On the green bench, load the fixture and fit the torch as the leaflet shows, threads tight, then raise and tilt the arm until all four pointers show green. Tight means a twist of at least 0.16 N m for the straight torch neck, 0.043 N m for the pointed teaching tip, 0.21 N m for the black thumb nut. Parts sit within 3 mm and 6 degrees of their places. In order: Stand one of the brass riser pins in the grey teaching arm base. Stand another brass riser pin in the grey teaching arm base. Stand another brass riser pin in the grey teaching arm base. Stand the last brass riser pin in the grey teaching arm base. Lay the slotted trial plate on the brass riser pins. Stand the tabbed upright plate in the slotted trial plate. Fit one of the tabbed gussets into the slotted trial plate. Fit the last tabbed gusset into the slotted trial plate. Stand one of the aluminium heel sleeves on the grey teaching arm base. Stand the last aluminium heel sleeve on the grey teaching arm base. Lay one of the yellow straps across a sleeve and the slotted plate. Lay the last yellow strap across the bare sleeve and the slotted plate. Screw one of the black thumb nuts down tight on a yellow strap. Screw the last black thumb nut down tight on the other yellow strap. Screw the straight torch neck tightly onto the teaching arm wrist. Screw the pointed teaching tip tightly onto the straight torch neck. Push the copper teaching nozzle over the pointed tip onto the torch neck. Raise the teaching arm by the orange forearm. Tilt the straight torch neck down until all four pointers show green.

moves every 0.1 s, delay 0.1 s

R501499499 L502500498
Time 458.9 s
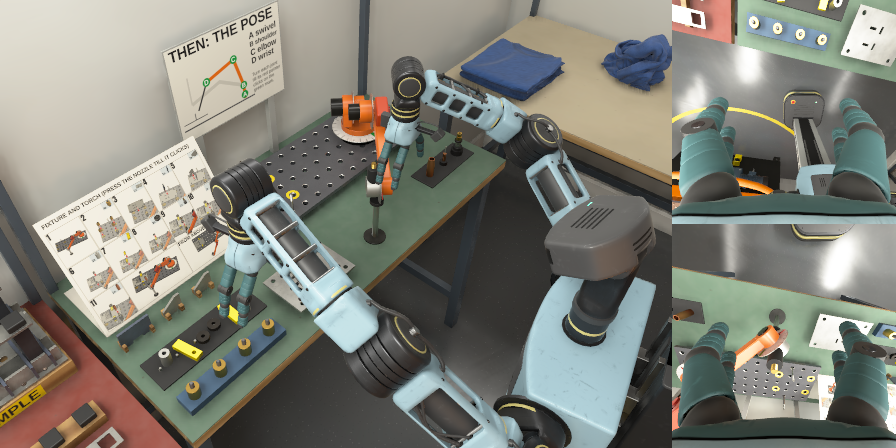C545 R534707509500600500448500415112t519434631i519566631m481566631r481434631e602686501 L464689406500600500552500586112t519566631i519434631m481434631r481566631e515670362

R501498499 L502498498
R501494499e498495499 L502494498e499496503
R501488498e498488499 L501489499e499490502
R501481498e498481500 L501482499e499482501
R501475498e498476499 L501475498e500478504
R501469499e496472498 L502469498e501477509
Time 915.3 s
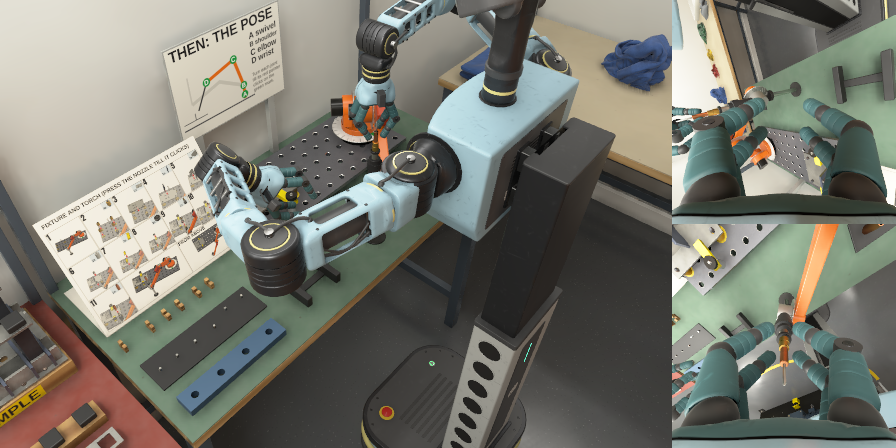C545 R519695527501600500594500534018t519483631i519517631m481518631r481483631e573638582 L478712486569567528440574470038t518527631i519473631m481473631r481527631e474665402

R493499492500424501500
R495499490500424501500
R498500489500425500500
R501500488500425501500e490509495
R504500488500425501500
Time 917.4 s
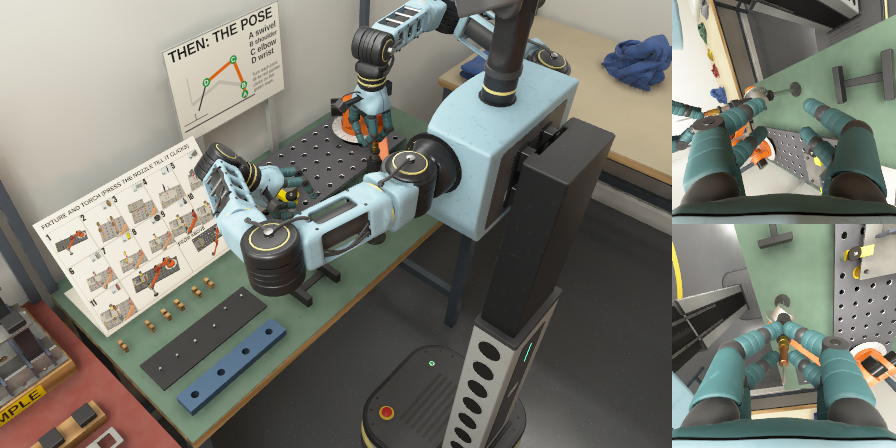C545 R516695520500600500442500581000t519492631i519506631m481512631r481487631e564648579 L478712486569567528440574470038t518527631i519473631m481473631r481527631e474665402

R499500510500564500500t500504498i500493496m500490497r500509497
R501500511500570501500t500507496i500488493m500486494r500514494
R503500512500572501500m500486494r500514494
R505500511500572500500e512486504
R507500510500572500500
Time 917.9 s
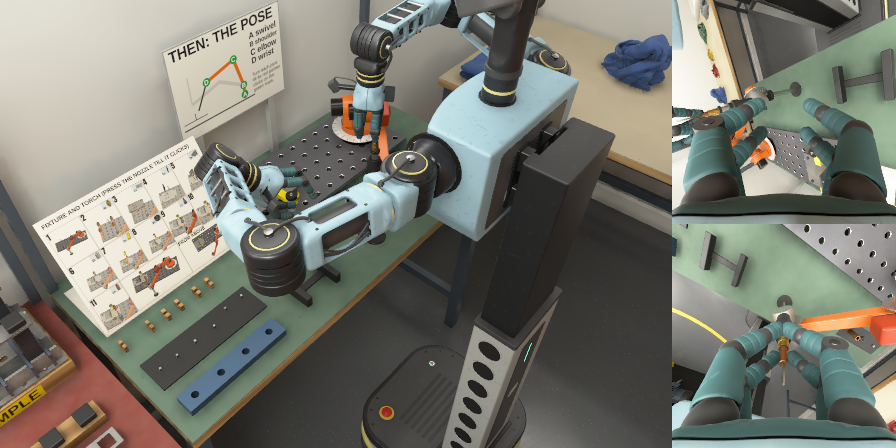C545 R516695524500600500531500595000t519493630i519505630m481510631r481488631e567645581 L478712486569567528440574470038t518527631i519473631m481473631r481527631e474665402

R509500509500572500500
R511499507500572500500
R512499505500572500500
R513500503500572499500
R513500501500572499500e510481497
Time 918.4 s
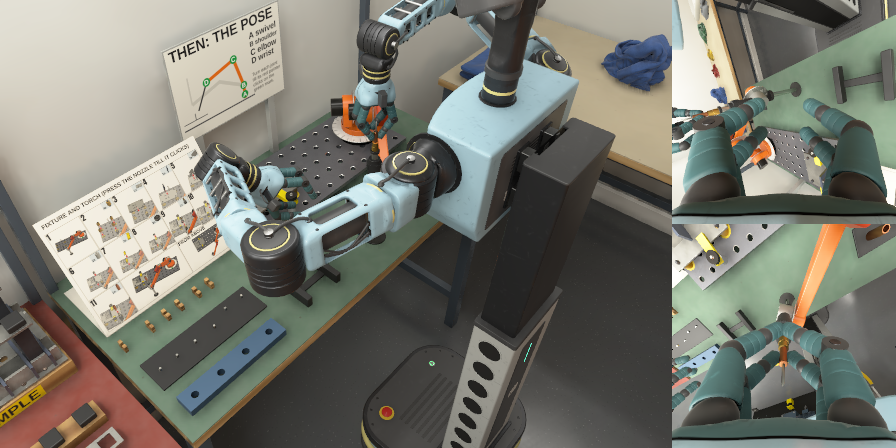C545 R519695527499600499598501519000t519493630i519505630m481510631r481488631e573639582 L478712486569567528440574470038t518527631i519473631m481473631r481527631e474666402

R513500498500573499500
R512499496500569499500
R509499497500549500500
R505500499500526500500
hold
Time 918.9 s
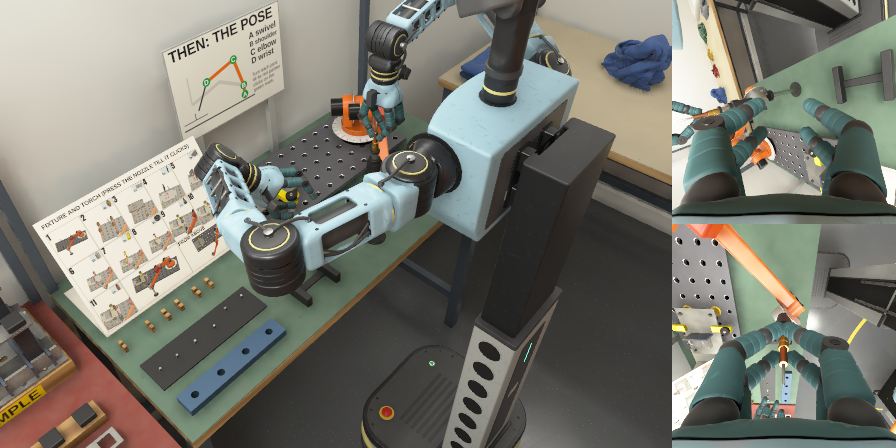C545 R523696526500600500574500433000t519493630i519505630m481510631r481489631e577631581 L478712486569567528440574470038t518527631i519473631m481473631r481527631e474665402

hold
hold
hold
R503499500500509500500t500511495i500483491m500480490r500519491
R504499499500519500500t500514492i500478487m500475486r500524487
R505500498500526500500r500525487
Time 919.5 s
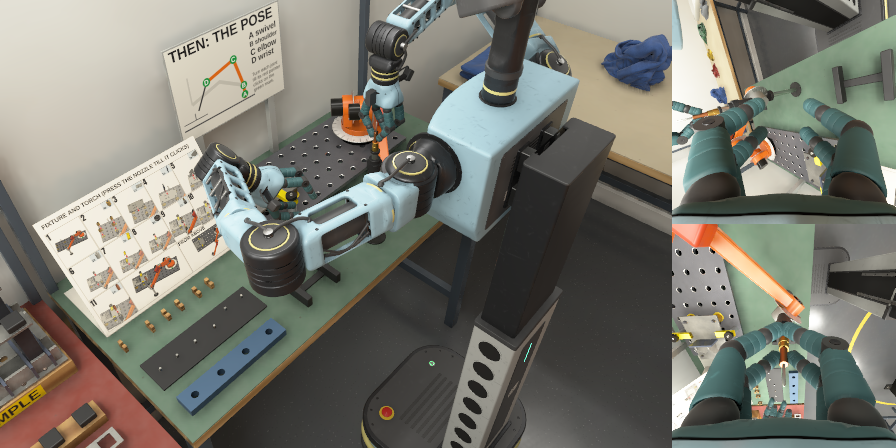C545 R524696526500600500570500428000t519494630i519505630m481510631r481489631e577630581 L478712486569567528440574470038t518527631i519473631m481473631r481527631e474665402

R505500497500529500500
R504500497500529500500
R504499496500529500500
R503499496500529500500
R503500496500529500500
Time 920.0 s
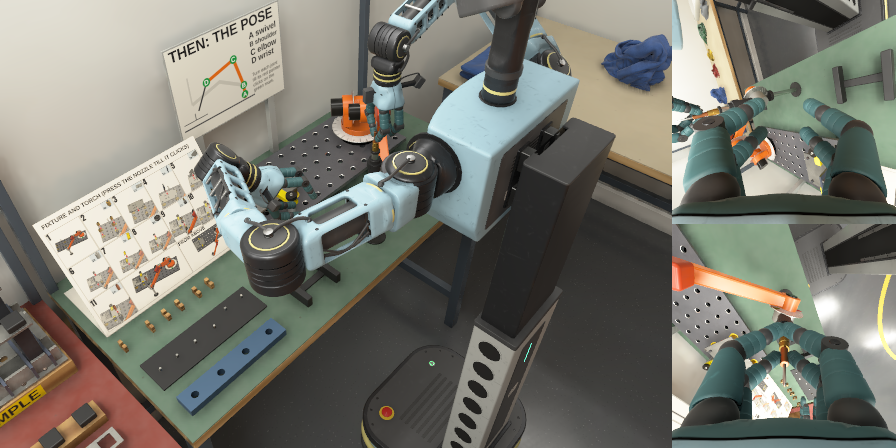C545 R525696524500600500535500406000t519494630i519504630m481510631r481490631e578627578 L478712486569567528440574470038t518527631i519473631m481473631r481527631e474665402

R502500496500529500500
R502500496500529500500
R502499496500529500500
R502500496500528500500
R502500497500520500500
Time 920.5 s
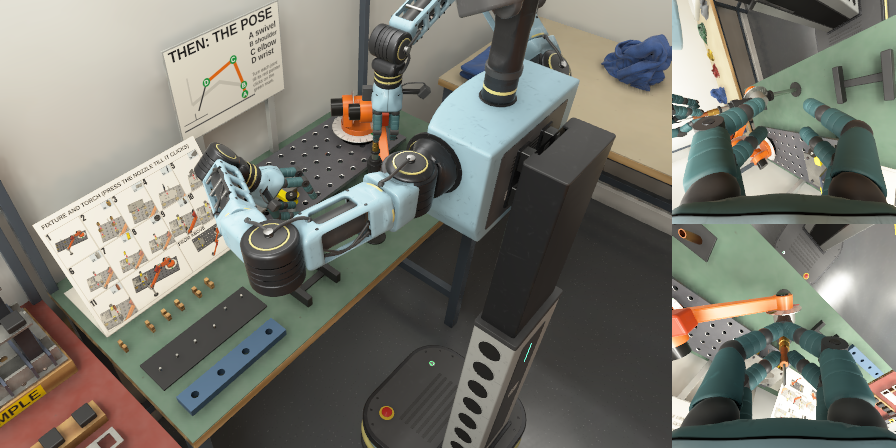C545 R525696522500600500493500400000t519494630i519504630m481510631r481490631e578623575 L478712486569567528440574470038t518527631i519473631m481473631r481527631e474665402

Re500495494
R502499500
hold
hold
hold
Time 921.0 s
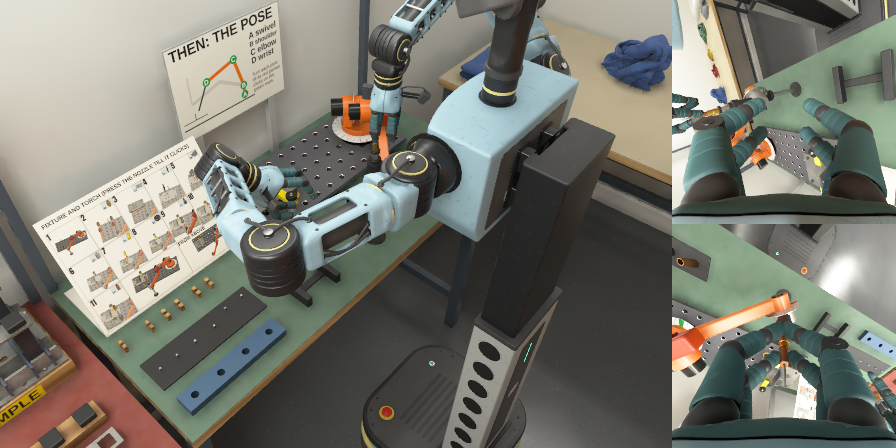C545 R525696522500600500476500403000t519494630i519504630m481510631r481490631e578621573 L478712486569567528440574470038t518527631i519473631m481473631r481527631e474665402

R502500501500499500500t500511494i500481488m500477487r500521488
R502500501500498500500t500503498i500493495m500488494r500511495
R502500501500495500500t500493501i500507500m500502499r500498499
R502499502500491500500t500490501i500513501m500507500r500493500
R502499505500475500500i500512502m500507500r500493500
R501499507500459500500t500494501m500506501r500494501
